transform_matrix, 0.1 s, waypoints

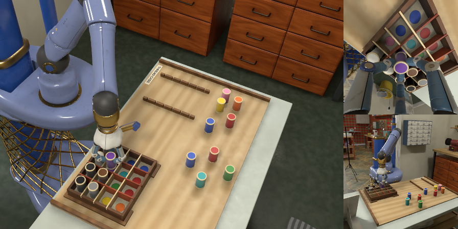R 398 -187 96, 0 -1 -100, 34 -94 0, 27, tips 0 -21 146, 20 11 146, -19 10 146. Base. Camera 849 -806 1172, -25 61 -75, 90 43 6
matrix: 0.942 0.335 -0.001 0.398 0.335 -0.942 -0.005 -0.187 -0.003 0.005 -1.000 0.096; gripper: 0.027; thumb: 0.000 -0.021 0.146; index: 0.020 0.011 0.146; middle: -0.019 0.010 0.146
base: 0.000 0.000 0.000

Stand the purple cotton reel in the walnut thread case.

matrix: 0.942 0.336 0.003 0.397 0.336 -0.942 0.001 -0.186 0.003 0.000 -1.000 0.083; gripper: 0.013; thumb: 0.000 -0.006 0.139; index: -0.001 -0.001 0.134; middle: 0.002 -0.001 0.134
base: 0.000 -0.001 0.000
